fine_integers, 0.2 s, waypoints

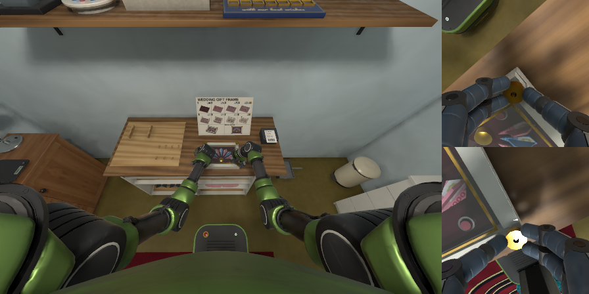R 560 -120 869, -3 -5 -100, -37 -93 6, 14, tips 0 -17 144, 12 14 146, -12 14 146. L 564 118 868, -4 -3 -100, 70 71 -6, 14, tips 0 16 145, 12 -14 146, -12 -15 146. Base. Head 0 57. Camera 129 1 1786, 53 0 -85, 0 -100 0
56029,-12002,86860,30263,-5797,-369,1442,0,-1719,14420,1152,1446,14572,-1151,1420,14594,56363,11843,86764,-11739,-28834,760,1360,0,1612,14455,1152,-1437,14607,-1151,-1479,14590,0,0,0,-16,10012

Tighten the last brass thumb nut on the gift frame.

56179,-12169,86877,27351,-14455,-378,8,0,-668,14038,1151,899,14380,-1151,746,14371,56305,11815,86766,-19675,-24162,517,51,0,623,14116,1151,-675,14308,-1151,-640,14292,4,-4,-1,-8,10008
